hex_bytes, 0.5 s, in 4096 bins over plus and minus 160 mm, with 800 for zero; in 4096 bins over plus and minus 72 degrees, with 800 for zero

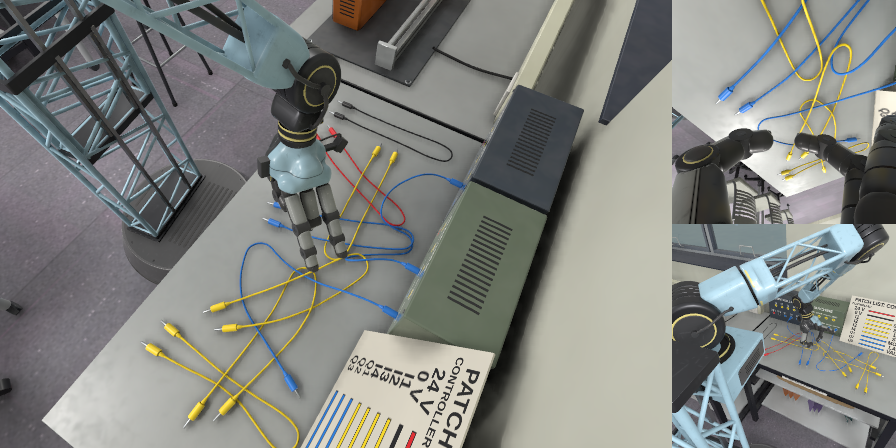R -68 594 329, -11 96 -26, 54 -16 -83, 25, tips 0 -25 158, 30 123 159, 0 23 160, -30 124 157. Camera 712, 2 89 46, 100 -3 0

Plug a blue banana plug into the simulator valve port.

8156209B68C67B7B4CD5D800800800800800800800800800800800800
